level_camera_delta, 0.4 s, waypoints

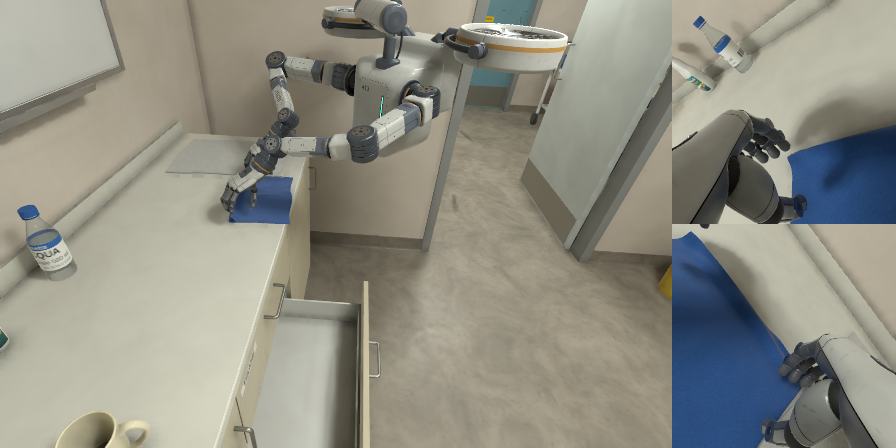R -254 632 1187, -6 100 0, -91 -6 -41, 51, tips 15 14 124, 21 80 125, 4 80 125, -12 80 122, -27 82 110. L -277 619 939, -9 99 -6, 90 10 42, 51, tips 15 -14 124, 21 -80 125, 4 -80 125, -12 -81 121, -28 -83 109. Camera 1570, 2 59 81, 100 -4 0

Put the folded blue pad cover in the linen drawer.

R467504490500475495500t500500500i500499500m500500500r500500500l500500500 L513516507507479494499t500500500i500501500m500500500r500499500l500501500
